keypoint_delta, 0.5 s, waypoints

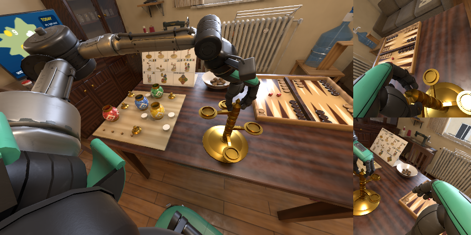R 434 130 133, -36 92 13, -12 -19 98, 96, tips 15 -12 123, 21 106 124, 4 106 125, -13 107 122, -28 104 102. L 159 259 282, 0 100 0, -97 0 -26, 25, tips 15 -26 124, 24 -66 126, 6 -66 126, -10 -40 66, -21 -39 59. Base. Head 35 37. Camera 476, -8 72 69, 99 11 0

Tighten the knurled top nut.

R500500500t500500500 L500500500519500512480500489t502477492i498514496m499514495r500500497l500500498 B500500500
